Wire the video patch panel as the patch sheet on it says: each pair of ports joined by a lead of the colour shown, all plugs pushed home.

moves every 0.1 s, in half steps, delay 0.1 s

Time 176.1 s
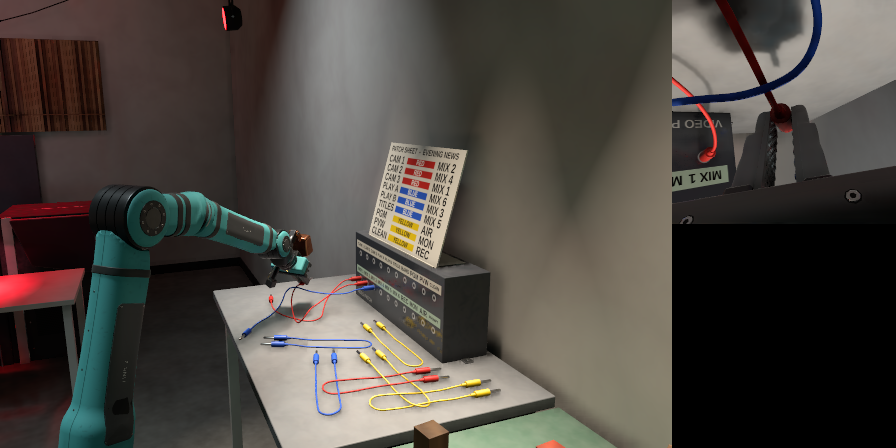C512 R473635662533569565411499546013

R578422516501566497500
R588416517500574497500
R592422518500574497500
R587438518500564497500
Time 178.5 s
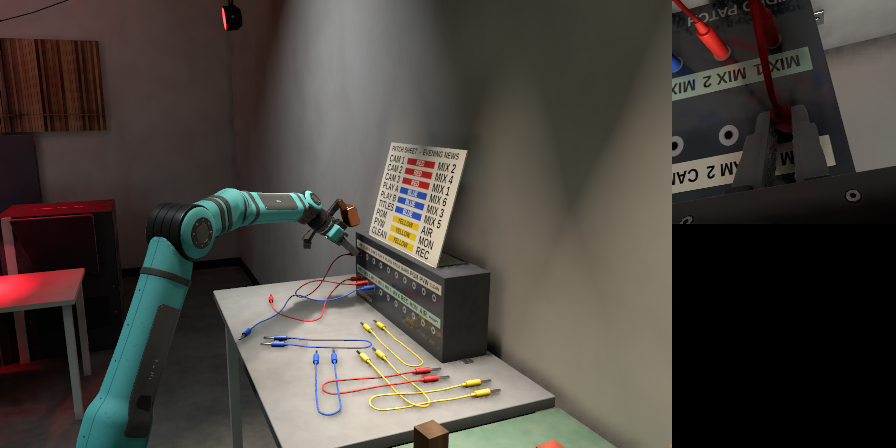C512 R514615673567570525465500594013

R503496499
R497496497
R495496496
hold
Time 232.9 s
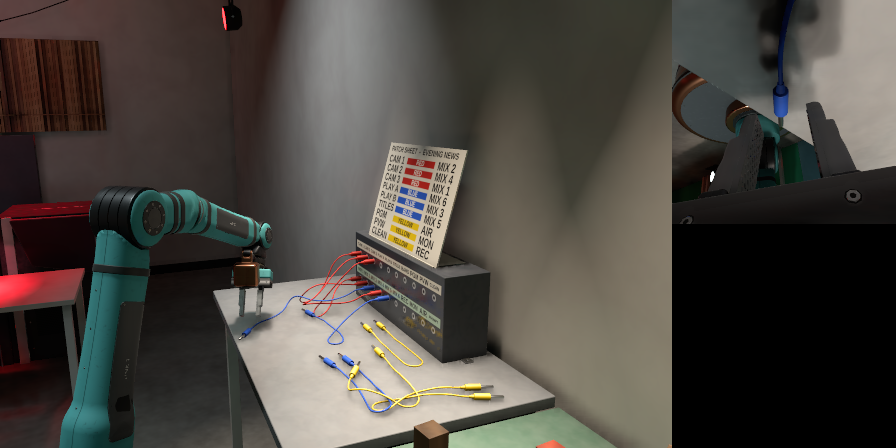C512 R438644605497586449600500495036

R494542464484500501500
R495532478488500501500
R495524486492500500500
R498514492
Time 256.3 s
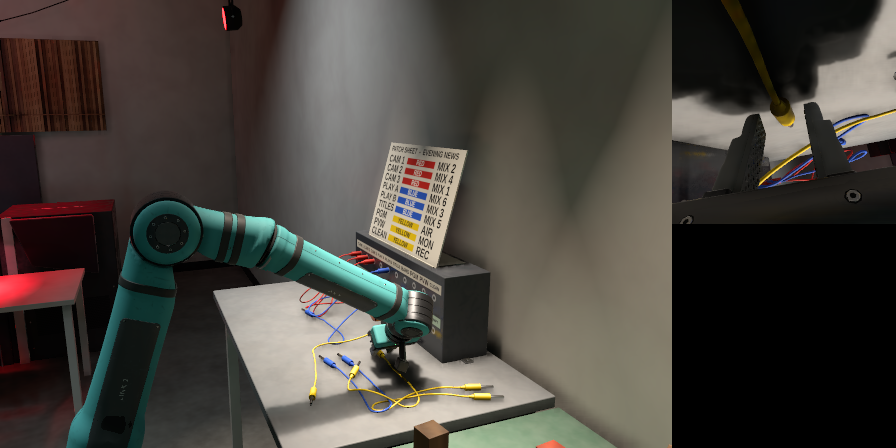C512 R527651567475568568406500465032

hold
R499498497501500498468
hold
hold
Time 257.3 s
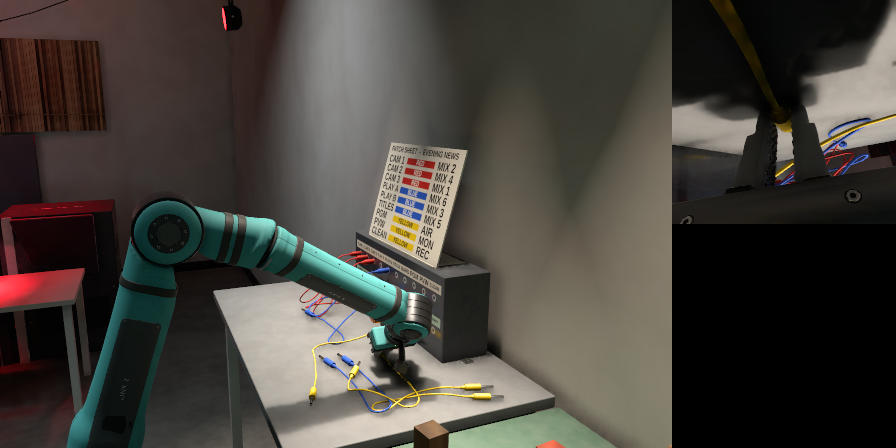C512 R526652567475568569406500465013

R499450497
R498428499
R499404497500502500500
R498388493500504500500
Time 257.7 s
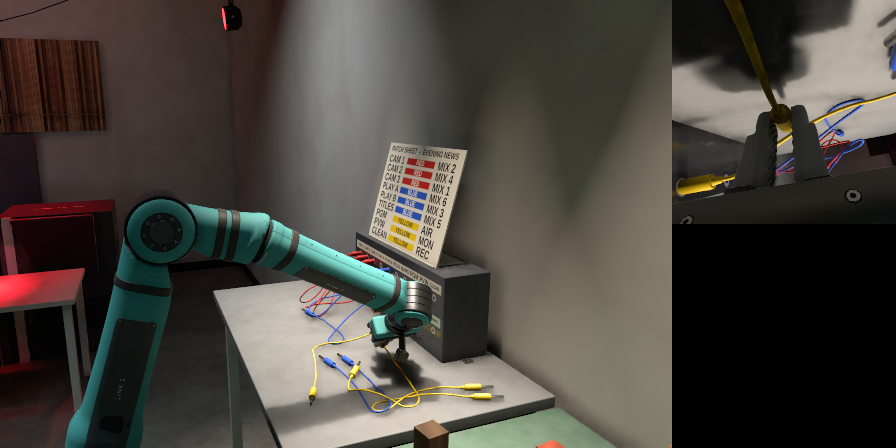C512 R526644567475568568406500465013

R502374484500510500500
R503366473500516500500
R507358462500524500500
R509352452500532500500
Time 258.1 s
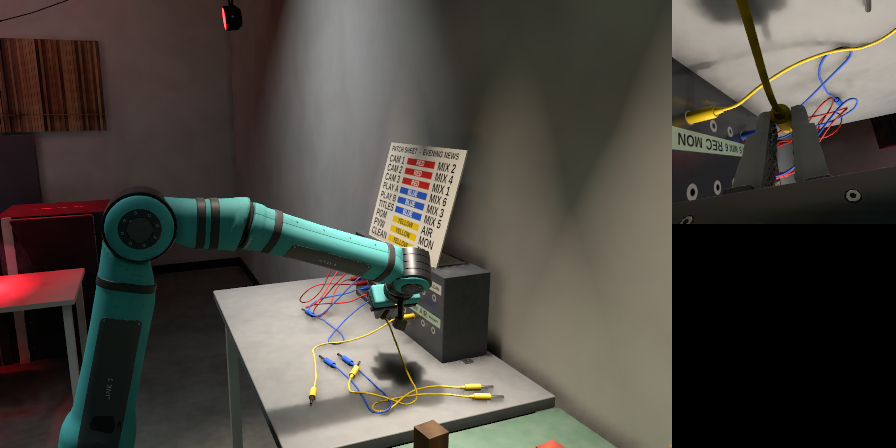C512 R527623564479569570404500472013

R509350446500536500500
R510350445500538500500
R509350445500536498500
R510348443500536498500
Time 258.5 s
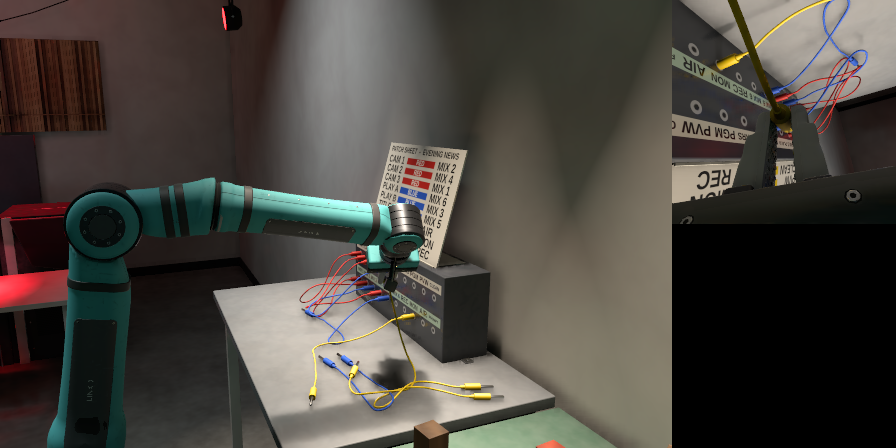C512 R529598555494569572400500492013

R509348442500536498500
R510348442500538500500
R509350443500538500500
R510348443500538500500
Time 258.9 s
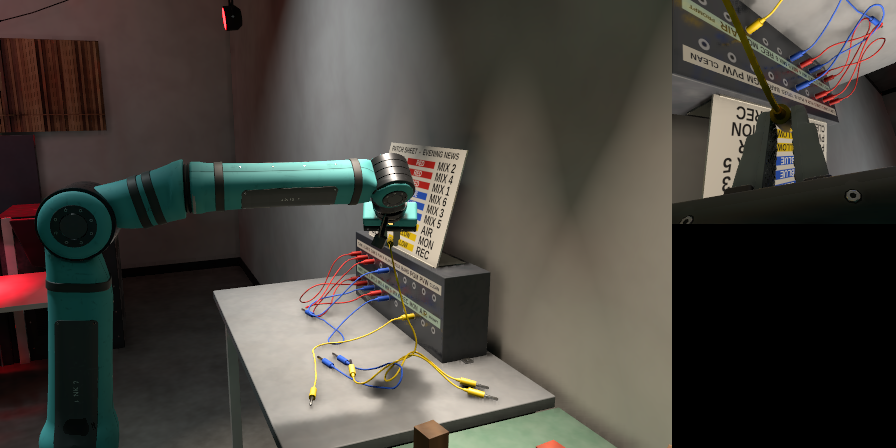C512 R531576547508569572401500511013

R511348441500538500500
R509348441500538498500
R508348442499538498500
R508350442499538498500
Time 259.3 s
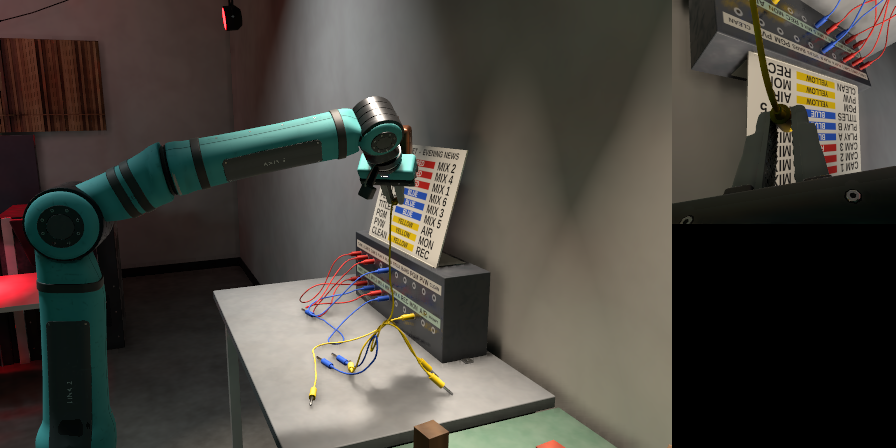C512 R533547536525569568406500535013

R506352441500536500500
R502360444500536500500
R486384449500534500500
R463414459499530498500
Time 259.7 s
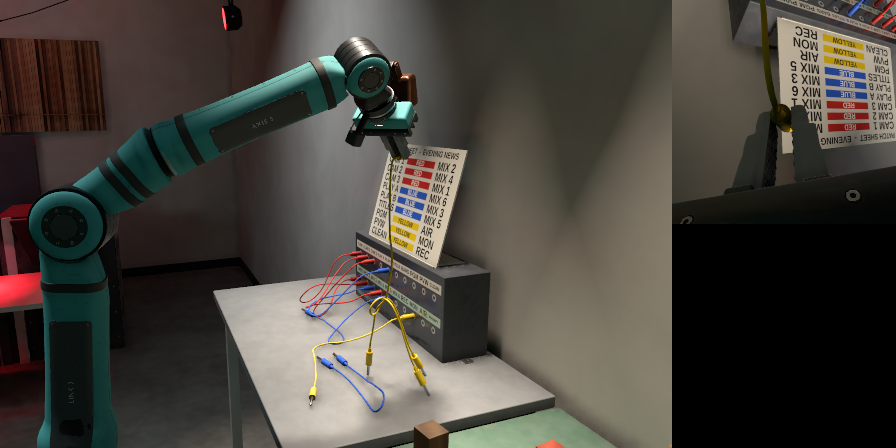C512 R534522526539570560416499554013

R431460474499524498500
R404502489499520498500
R397542509500518500500
R400570528500514500500
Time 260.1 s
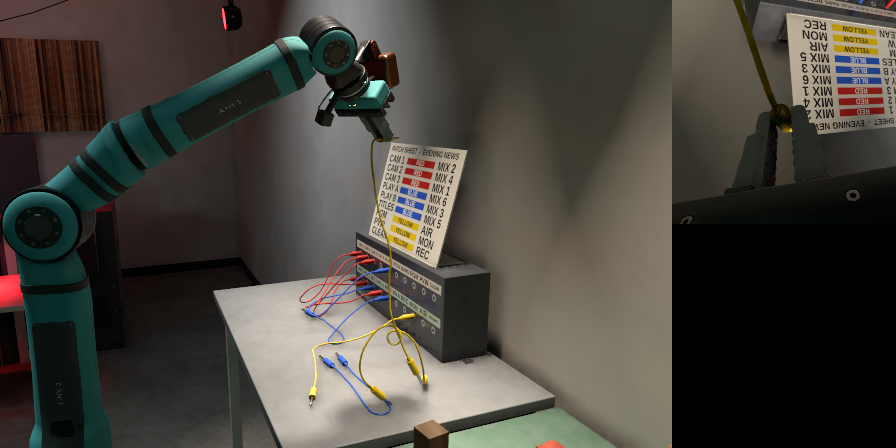C512 R523517522548569554425500566013

R421592550500514500500
R442606566499512501500
R461614580499512501500
R471618589500512500500
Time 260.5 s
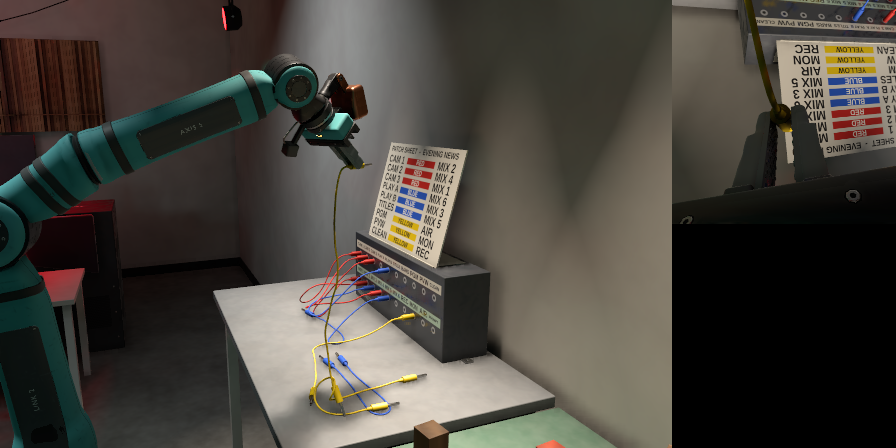C512 R510532530552569550431500572013

R477620594500512500500
R479620594500512500500
R488622593500512500500
R497624591500512500500
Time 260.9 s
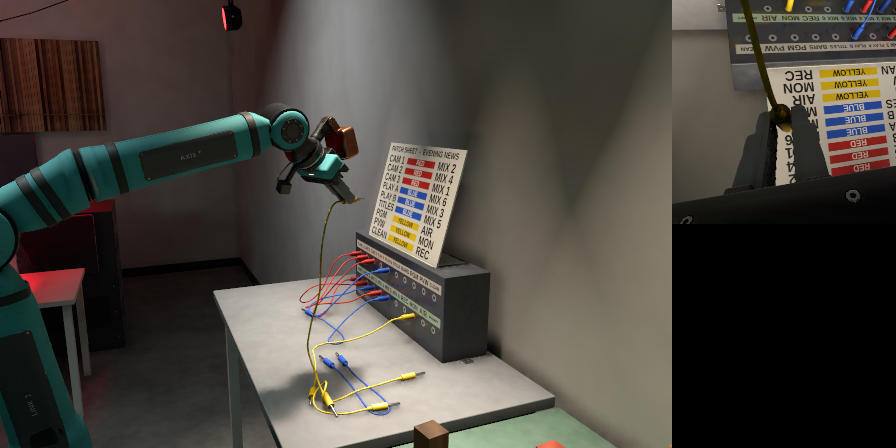C512 R507553546556570545436501577013

R507626587501514498500
R514620579503514500500
R512584554503510500500
R506542526
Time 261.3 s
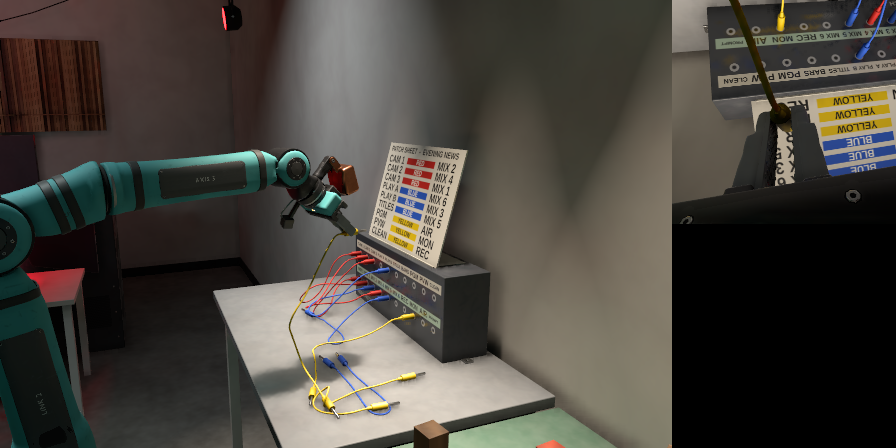C512 R509575561559569541443500582013

R498510506
hold
hold
hold
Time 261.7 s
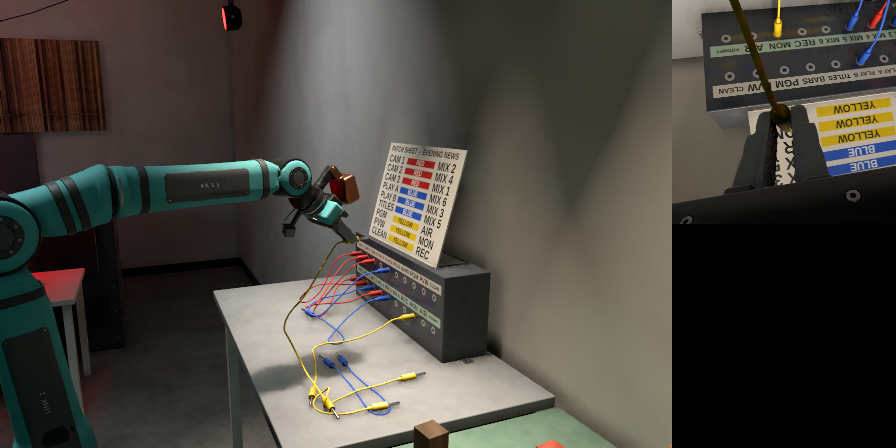C512 R509578563560569541444500583013

R512542522500506500500
R525586548500512500500
R536624569500516500500
R537632576501516498500
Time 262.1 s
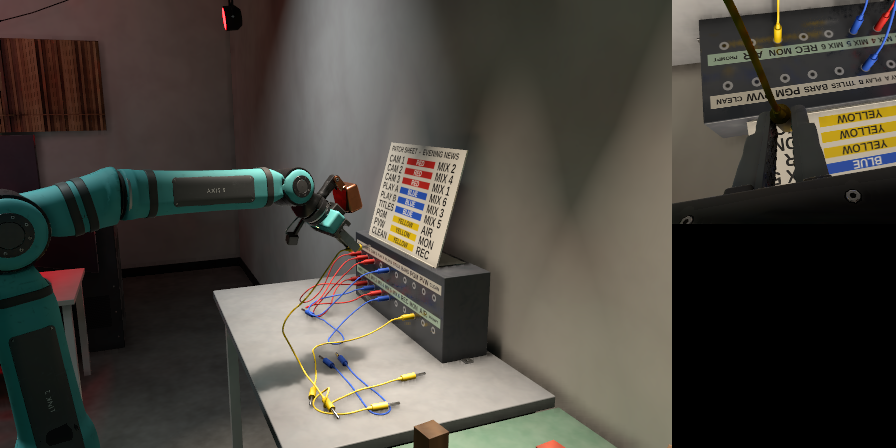C512 R512586568561569538448500585013

R535630574501516498500
R534630574501516498500
R536630573501516498500
R537628573501514498500
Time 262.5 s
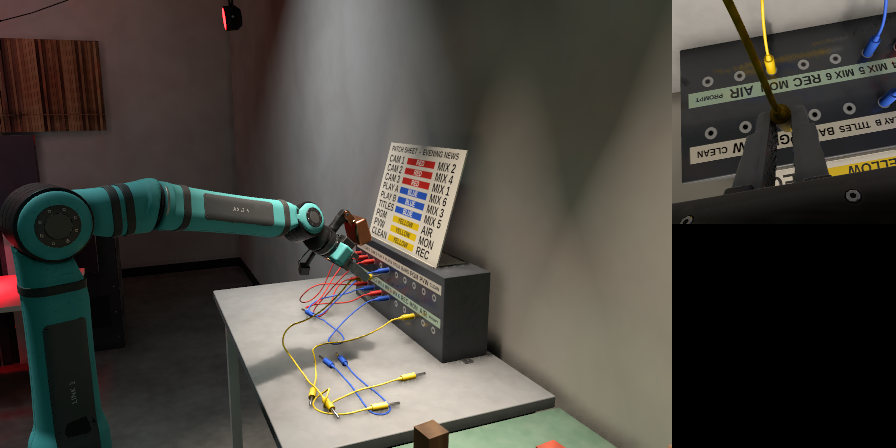C512 R518609581565569532456500590013

R539616567501512498500
R541604560500510500500
R544580545500508500500
R543560533500506500500
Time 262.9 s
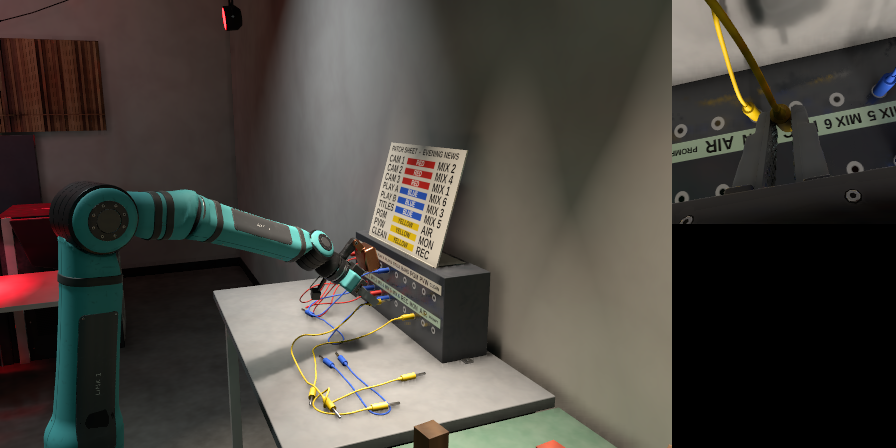C512 R526629592568569527463500593013

R533536519
R524520511
R513506505
hold
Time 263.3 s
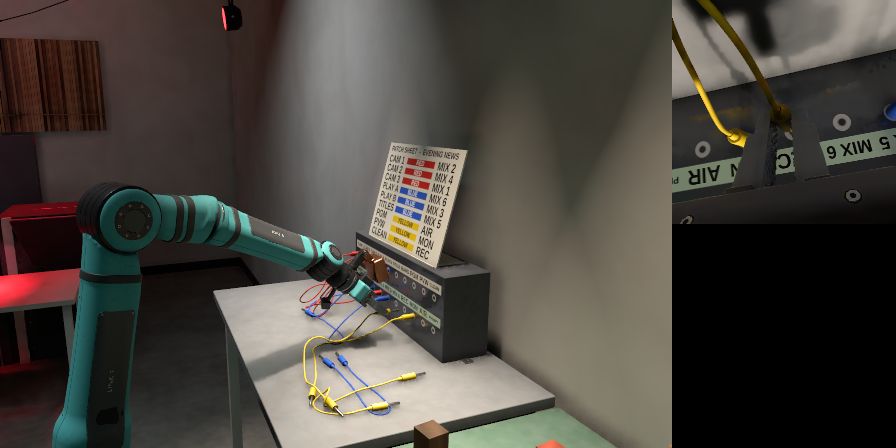C512 R531636596568569526465500594013

hold
hold
R499498497
hold
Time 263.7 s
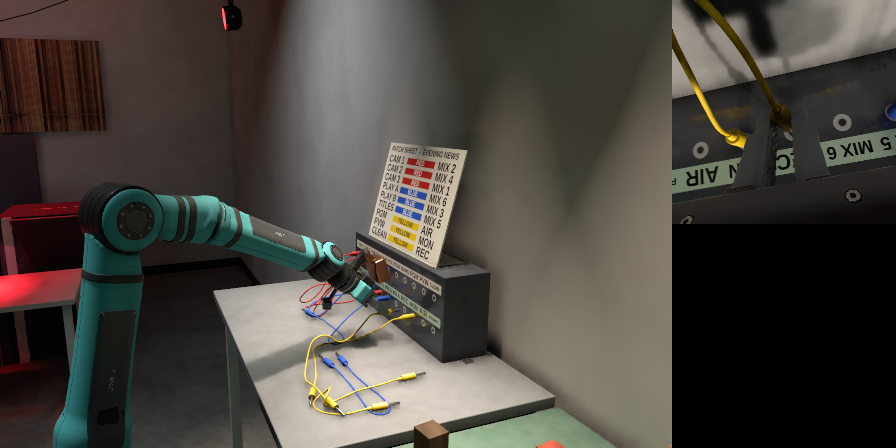C512 R532637596568568526465500594013

hold
hold
hold
hold
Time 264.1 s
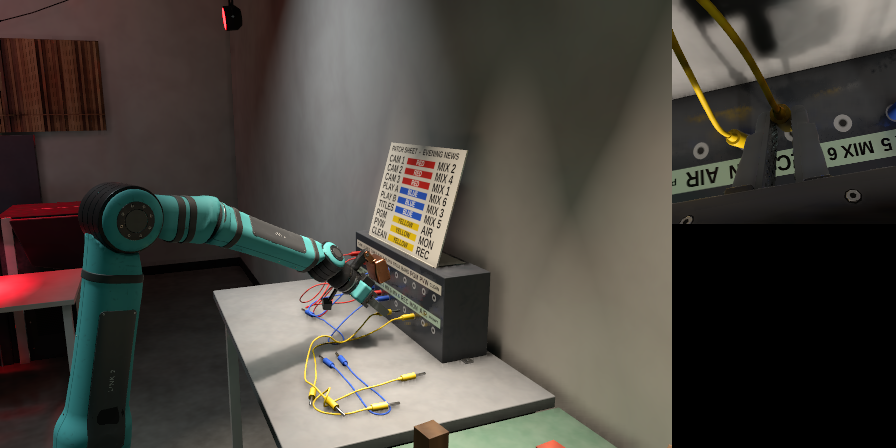C512 R532637596568568526465500594013

hold
hold
R506496502
R515494506
R522496508
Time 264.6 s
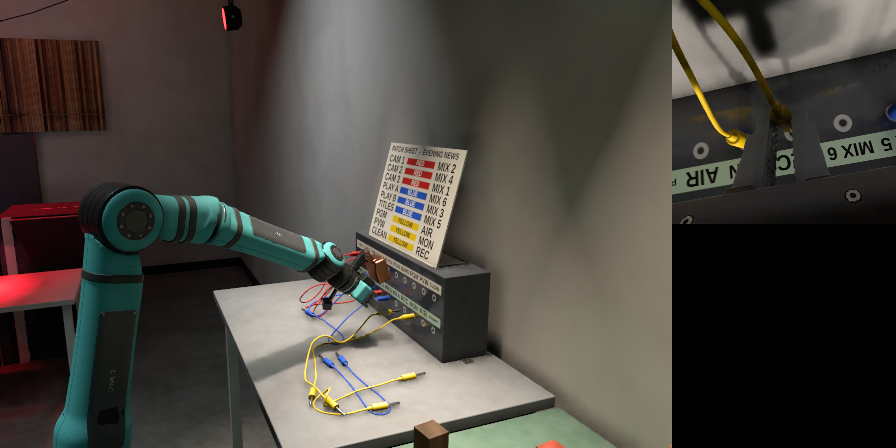C512 R532637596568568526465500594013

R525496507501500498500
R529496509
R533494510
R536496513
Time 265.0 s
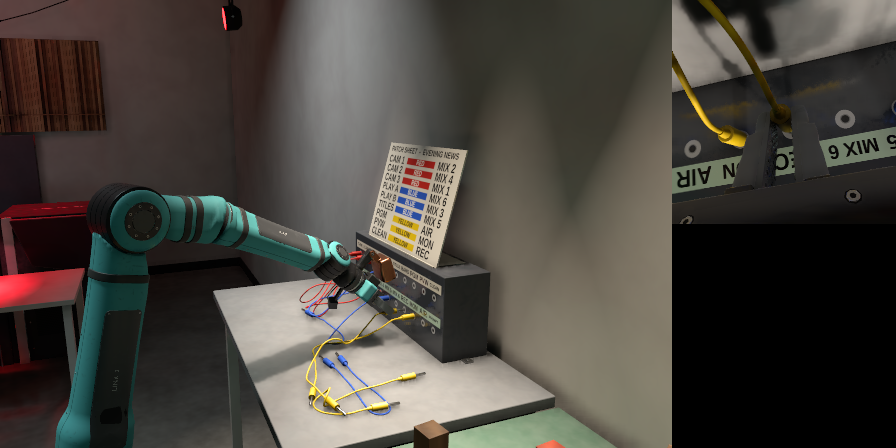C512 R536637598568568525465500594013

R534496513
R528496511
R524496509
hold
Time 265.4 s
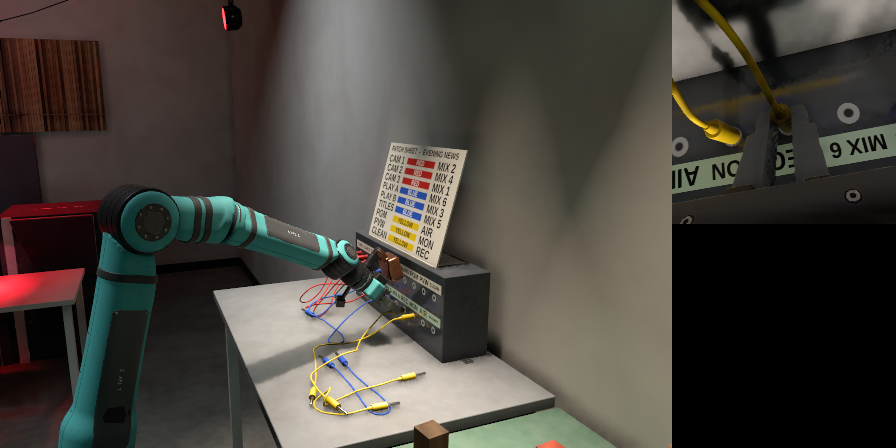C512 R541637600568569525465500594013

hold
R502496501
R496496499
R494496498
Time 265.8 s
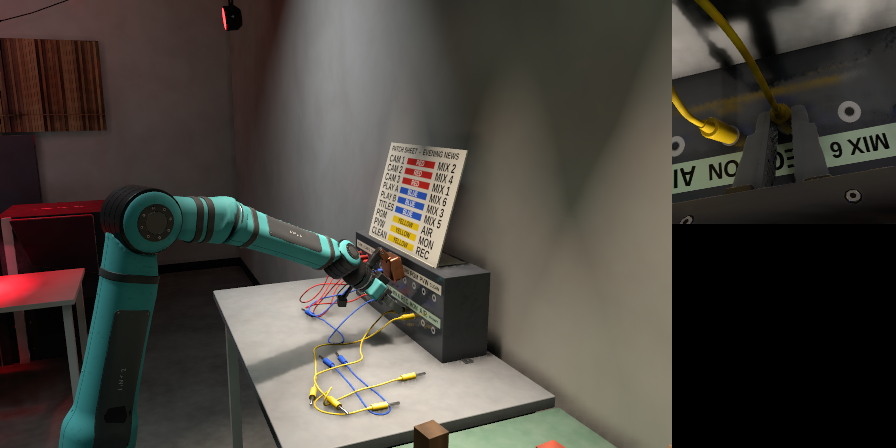C512 R542637600568569525465500594013

hold
hold
hold
hold
R498494499502500501510
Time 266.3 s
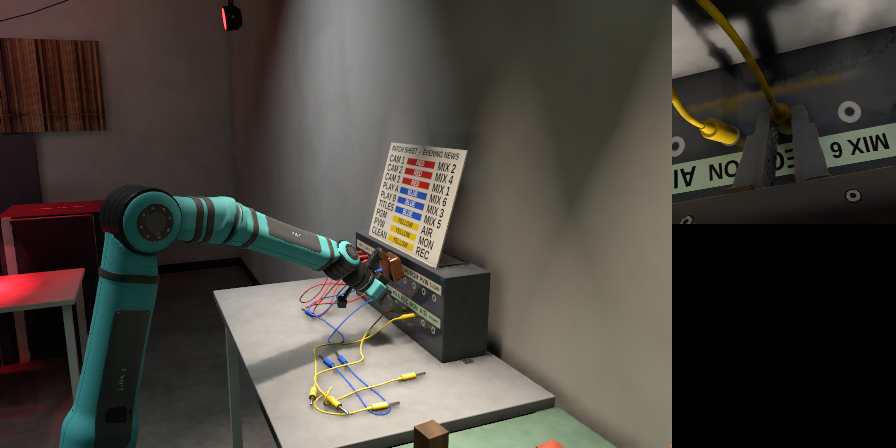C512 R542637600569568525465500594013

R498494499500500500514
hold
R495492496500500500504
R485484490
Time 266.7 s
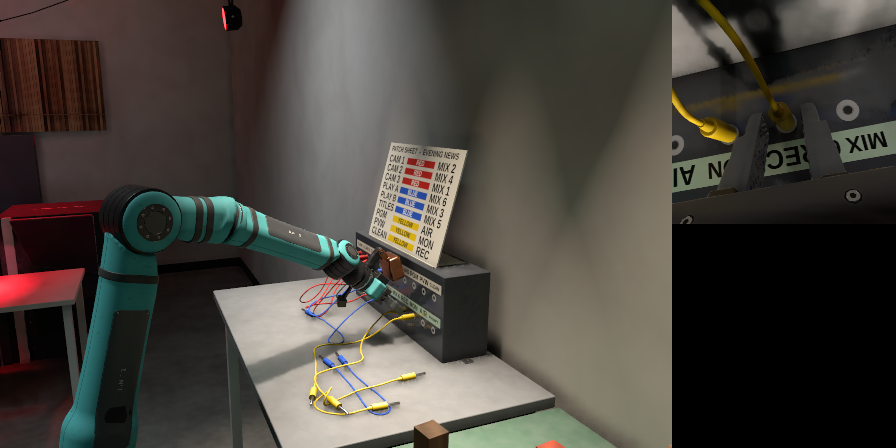C512 R542636600568568525465500594027

R473470481499496502509
R454458464497488507500
R441452446495480513513
R438460430493468519500
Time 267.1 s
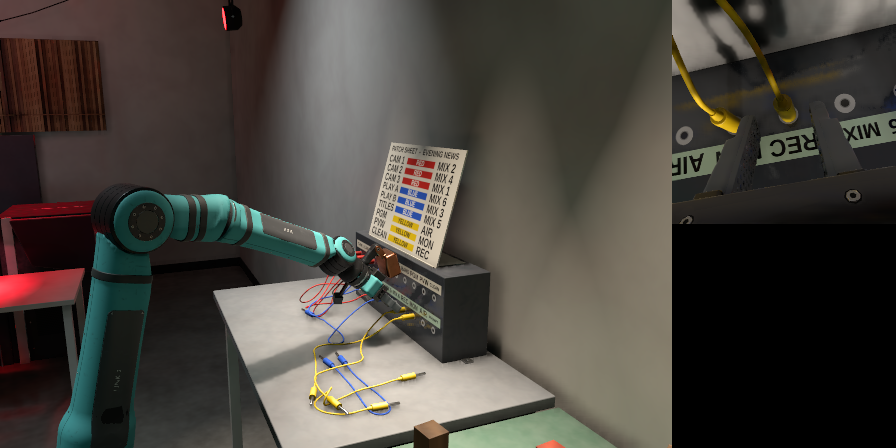C512 R538633598567569526463500593040

R441468424489460519500
R446482424489452517507
R451490428493446512500
R455498431496442507500
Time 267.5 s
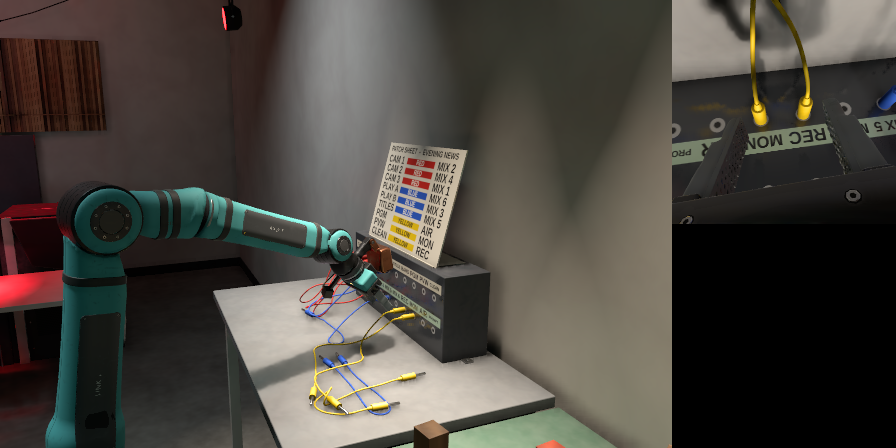C512 R528627586553577535444501583060

R458504437499440502500
R462508445503438500500
R465514448506438498500
R462518446508432497500
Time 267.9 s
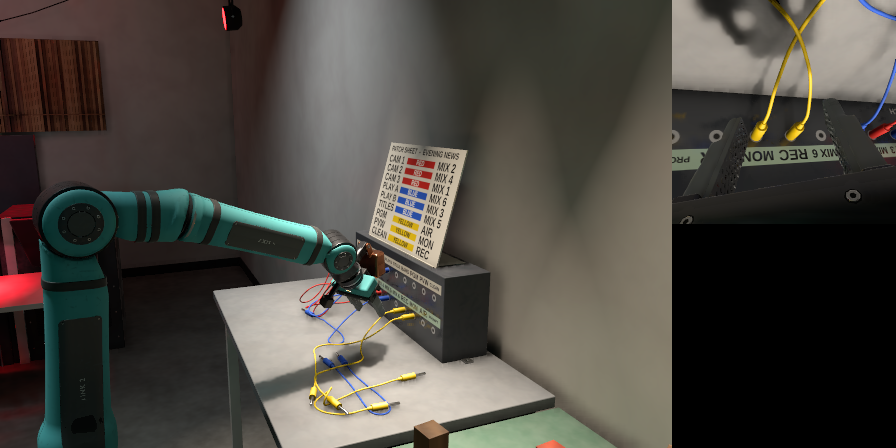C512 R521628575536579549420500559060

R458518442510426497500
R454520436512420497500
R451522432512416498500
R449524427512414499500
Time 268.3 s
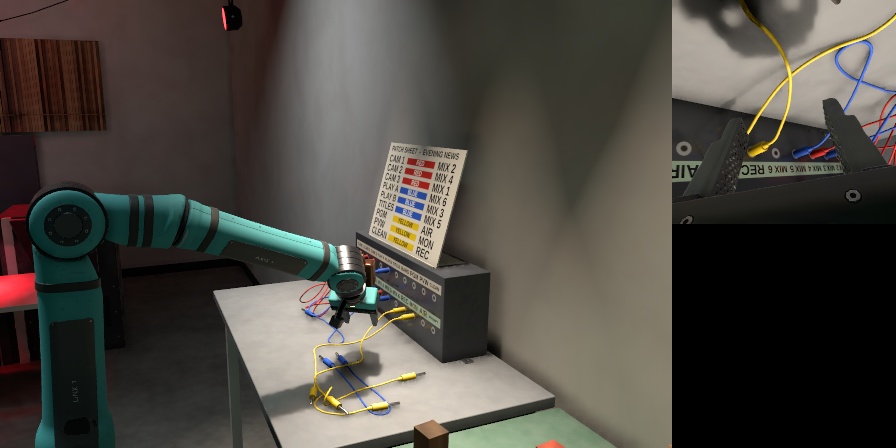C512 R514632565514576564402500522060

R448524425512412501500
R450522427512416504500
R454520432509424506500
R464516444507440506500
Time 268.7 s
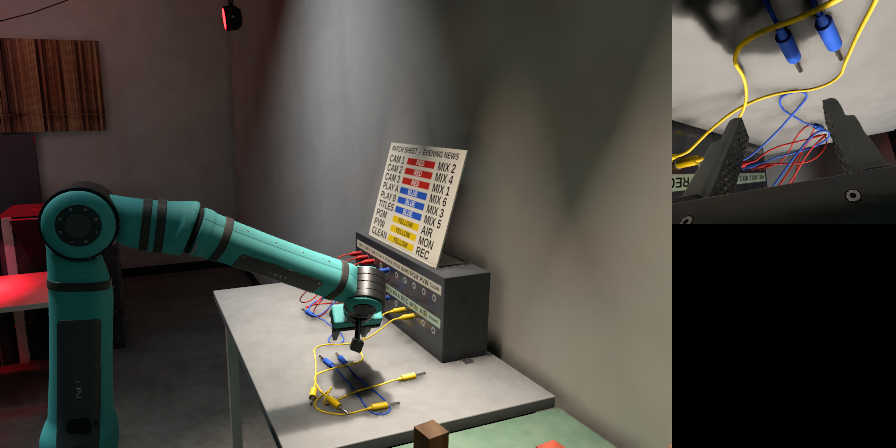C512 R506636553481571568404502472060

R472512458503456503500
R484506474501474503500
R489502487499486502500
hold
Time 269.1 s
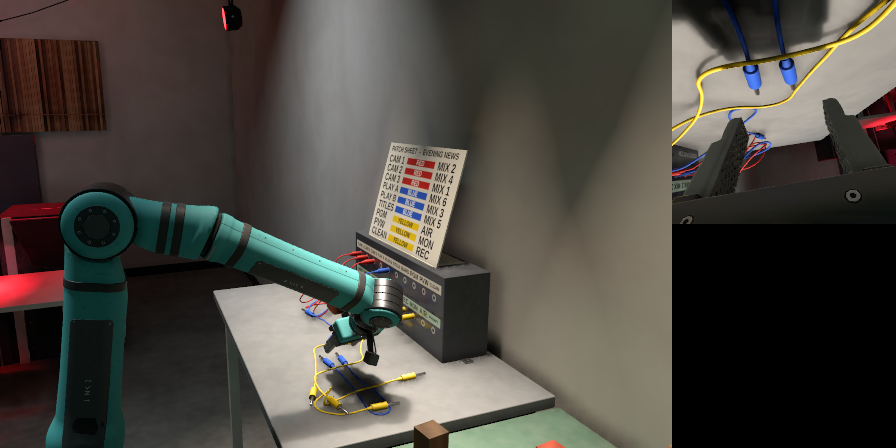C512 R501638546461568562416501446060

hold
hold
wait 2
R500500500
hold
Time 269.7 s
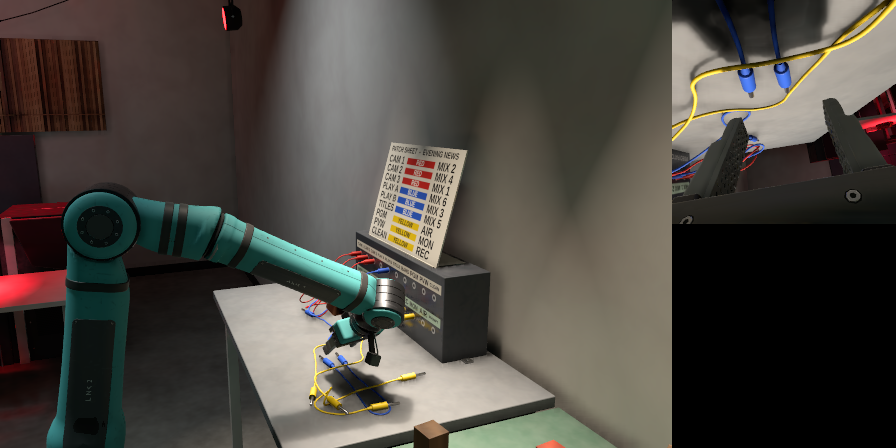C512 R500638545459568561417501444060

hold
hold
R490510508500502500467
R482522517500504500500
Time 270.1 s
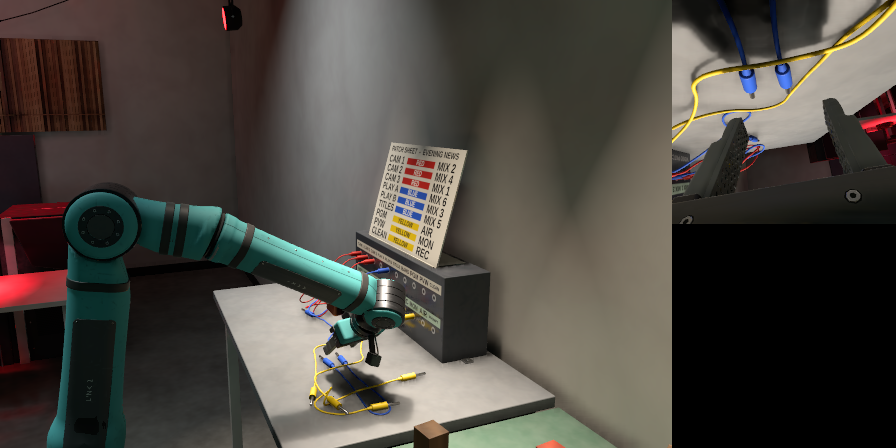C512 R501639545459568561417500444060

R471540526500506500500
R466548530500506500500
R471550526
R480544520498504499500
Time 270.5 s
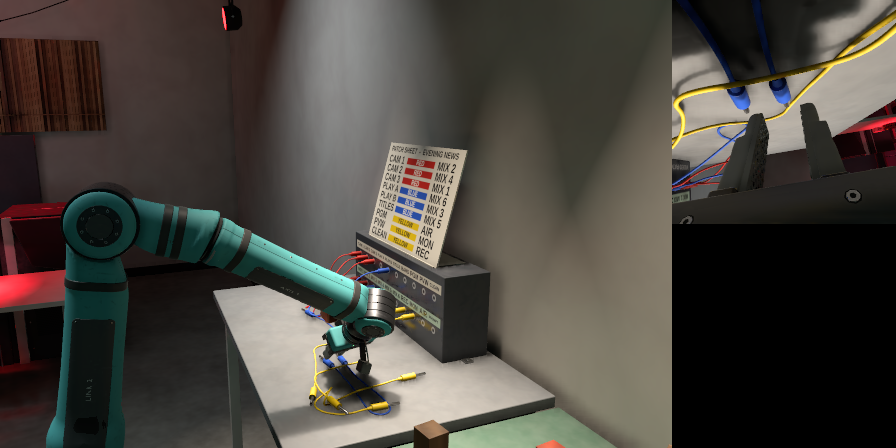C512 R496646549461568562415500447027

R487536513
R493526507
R496514502500500500500
hold
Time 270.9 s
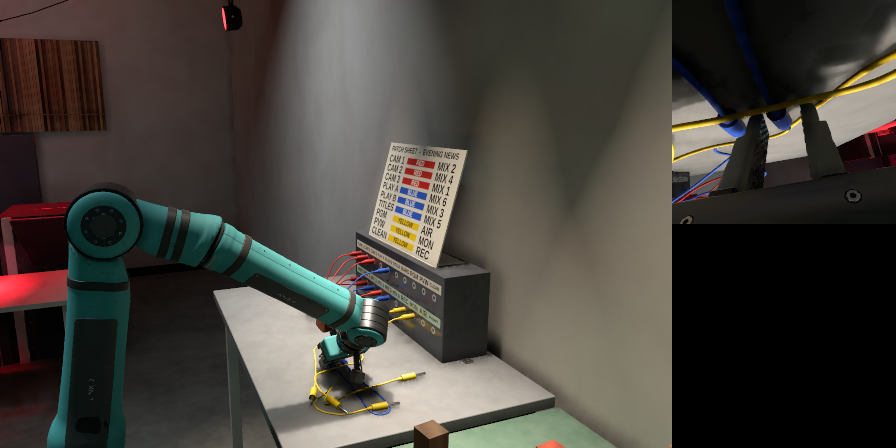C512 R494652552462568562415500448027

hold
hold
R498498499500500500473
hold
hold
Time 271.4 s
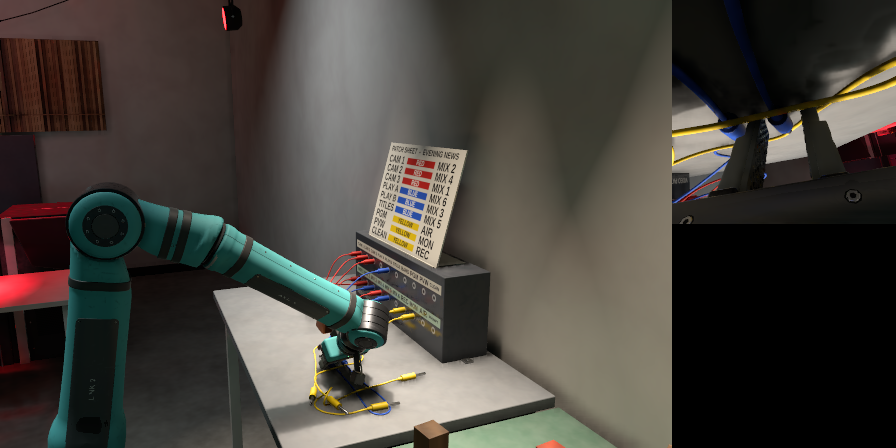C512 R494652552462568562415500448021

hold
hold
hold
R498488499
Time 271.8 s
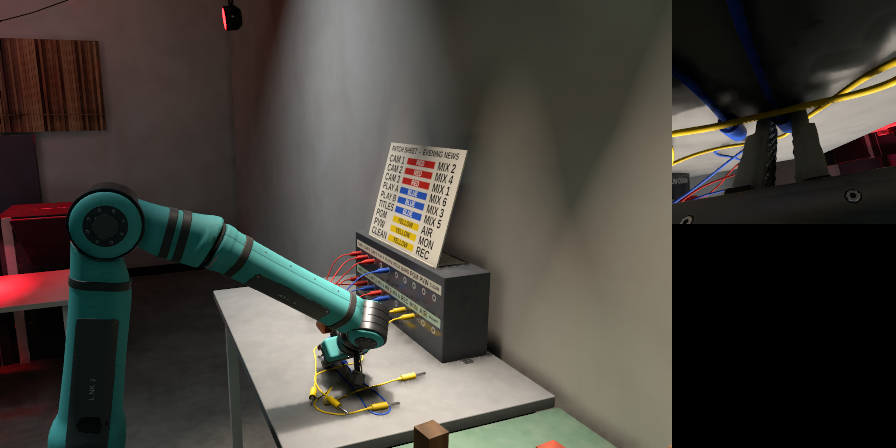C512 R494652552462568562415500448013

R498476499
R500458504500506500500
R504446512498512499500
R511440525497526498500
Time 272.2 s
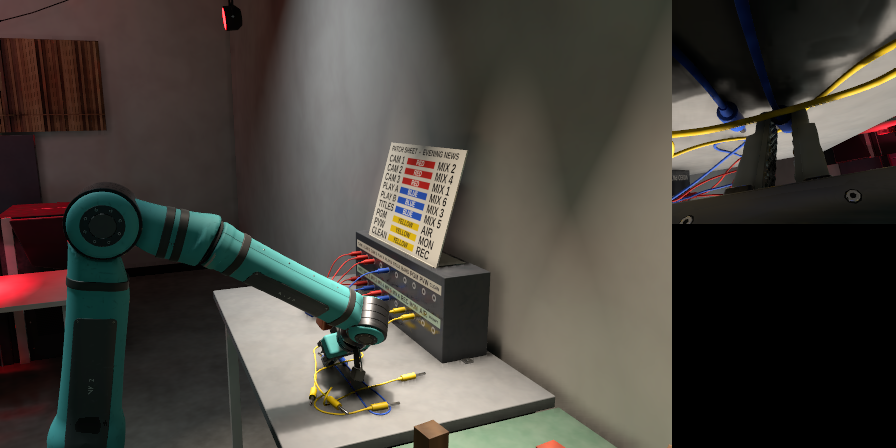C512 R494649552462568562414500448013

R518440541495542497500
R525450556493558496500
R531460567493572497500
R536468572491580497500
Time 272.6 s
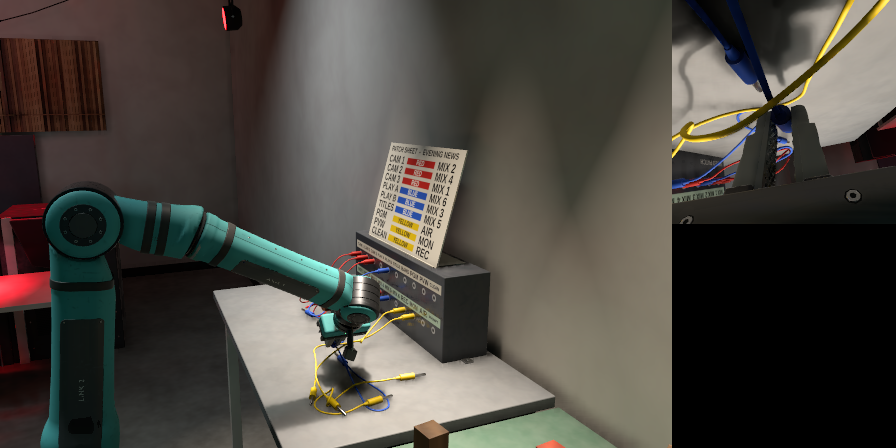C512 R497640558476571566406499467013

R538470573490584498500
R537472568490582499500
R535474566490580498500
R530474561492574499500
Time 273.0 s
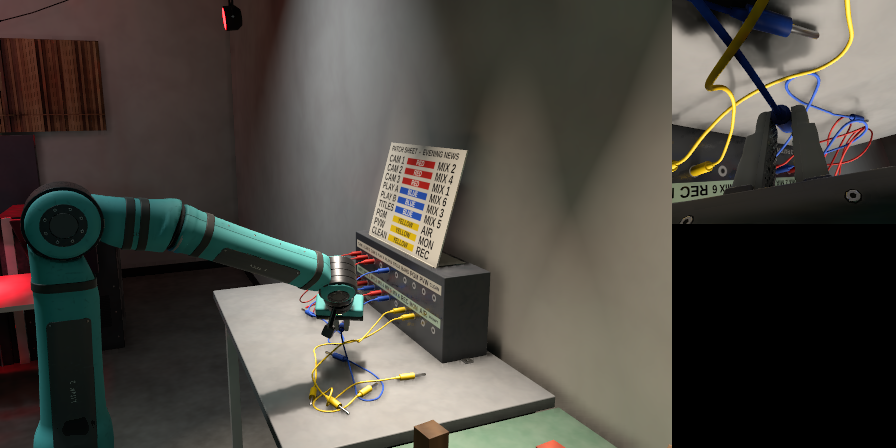C512 R503636570508576565401499513013

R526476555494568500500
R526478552494562502500
R526480552496560502500
R526482554498560501500
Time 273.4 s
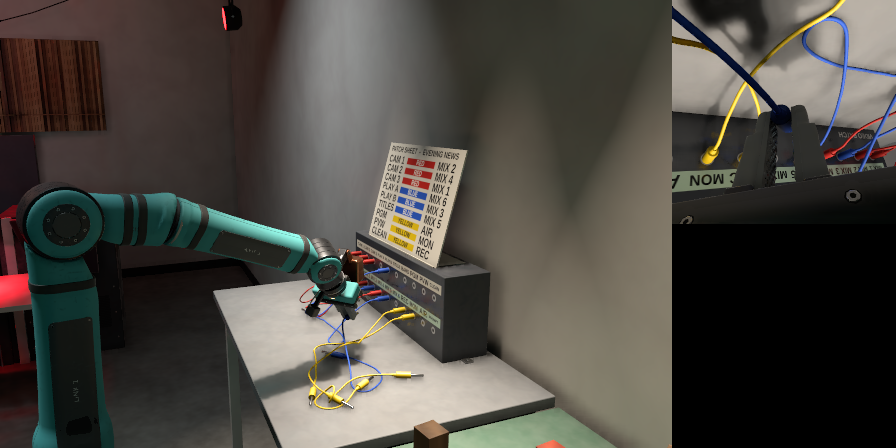C512 R509632580531579553414499552013

R527486560500558497500
R530492567505556493500
R533498573508554489500
R541508577511550483500
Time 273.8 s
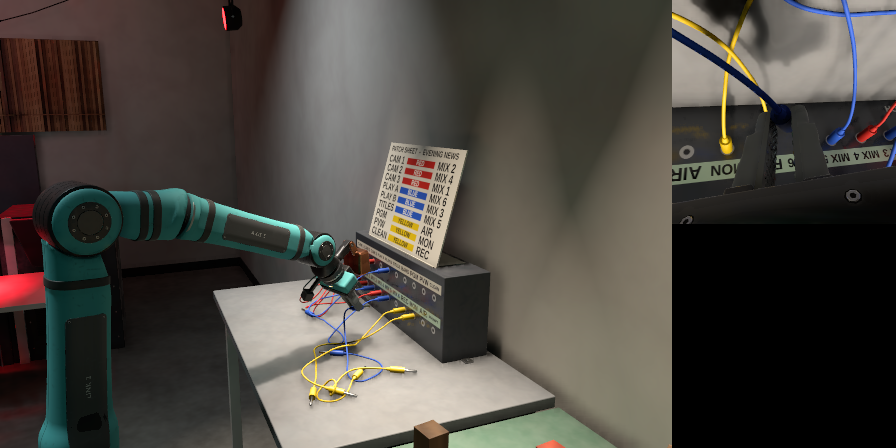C512 R513630590547579539437500577013

R546518581512544479500
R549524570510534478500
R546526555508522484500
R538520532505512489500
